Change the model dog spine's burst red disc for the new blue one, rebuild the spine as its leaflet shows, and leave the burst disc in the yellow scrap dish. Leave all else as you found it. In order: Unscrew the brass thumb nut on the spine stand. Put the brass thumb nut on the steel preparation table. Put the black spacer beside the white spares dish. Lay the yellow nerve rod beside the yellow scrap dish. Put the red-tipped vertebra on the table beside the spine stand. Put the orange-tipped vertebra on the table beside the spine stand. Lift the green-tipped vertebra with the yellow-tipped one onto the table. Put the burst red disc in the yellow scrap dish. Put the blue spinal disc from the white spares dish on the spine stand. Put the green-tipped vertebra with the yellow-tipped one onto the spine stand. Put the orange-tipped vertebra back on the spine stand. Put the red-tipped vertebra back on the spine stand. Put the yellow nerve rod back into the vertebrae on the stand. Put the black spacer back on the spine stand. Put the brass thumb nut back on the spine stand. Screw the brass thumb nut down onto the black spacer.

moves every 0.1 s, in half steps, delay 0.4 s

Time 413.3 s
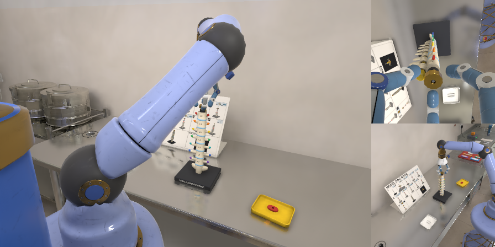C520 R520552450499600500419499442042t500471647i525515647m475514647e519501369

R500500500500464500500
R500500500500484500500
R500500500
hold
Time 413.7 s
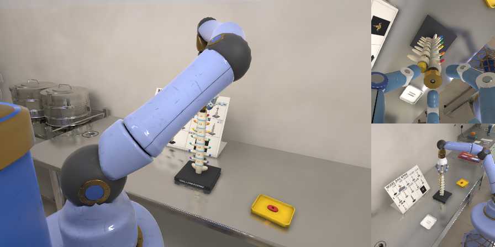C520 R519552450500600500472500404042t500471647i525515647m475514647e523506370

hold
Rt500505500i496497500m505498500
hold
Rt500505500i496497500m505498500
Rt500505500i496498500m505497500
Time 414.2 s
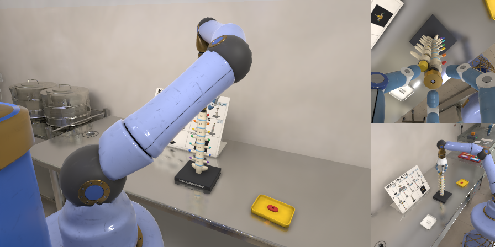C520 R519552450500600500483500401042t500471647i525515647m475514647e524506370

Rt500505500i496498500m505497500
Rt500505500i496498500m505497500
Rt500505500i496498500m501499500
Rt500500499i496498500m500500499
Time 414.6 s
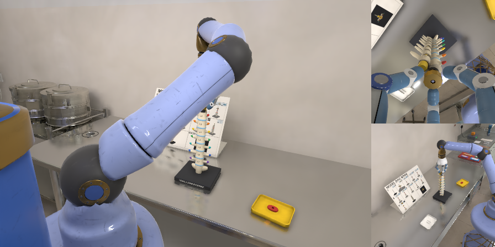C520 R519552450500600500483500402030t500478647i520512647m480512647e524506370

Rt500504498i496498498m506496497
Rt500509496i491495495m513492494
Rt500511496i489494494m515491493
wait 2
R500500500500516500500m513492494
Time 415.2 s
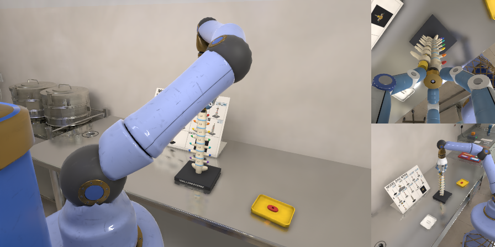C520 R519552450500600500483500402024t500480647i516510647m482510647e524506370

R501500498500534500500
R501500498500556500500
R501500498500574500500e490486498
R500498500500588500500t500511495i487493494m514490493
R500500500500594500500t500513494i486492492m516489491
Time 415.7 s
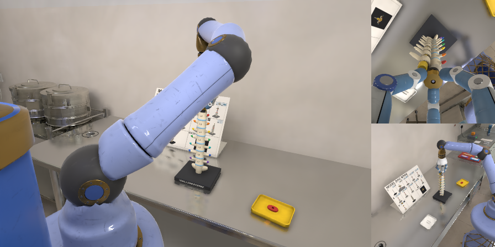C520 R519552450500600500475500403022t500482647i516509646m483510647e523506370

R498500499500596500500t500514493i484491491m517488490
R498500499500596500500e484482497
R500500500500596500500t500513494
R500498500500596500500
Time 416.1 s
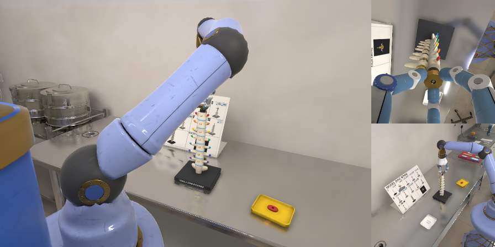C520 R520552450500600500428500430022t500482647i516509646m483510647e521503369

R500500500500596500500
R500500500500596500500
R500500500500596500500e482486501
R500500500500596500500
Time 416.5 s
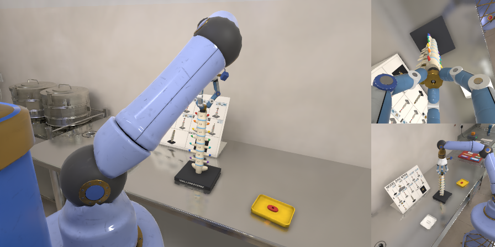C520 R520553449500600500400500492022t500482646i516509646m483510647e517499368

R500500500500596500500
R500500500500596500500
R502500501500596500500
R502500501500594500500e484490502
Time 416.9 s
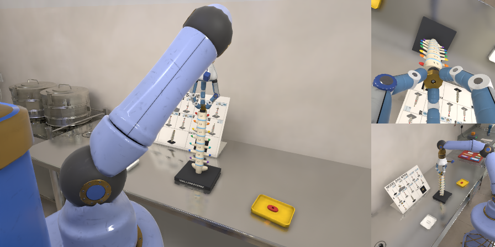C520 R520553449500600500419500558022t500482646i516509646m484510647e512494368

R500500500500596500500
R500500500500596500500i483493491m516488491
R500500500500596500500
R503500499500596500500
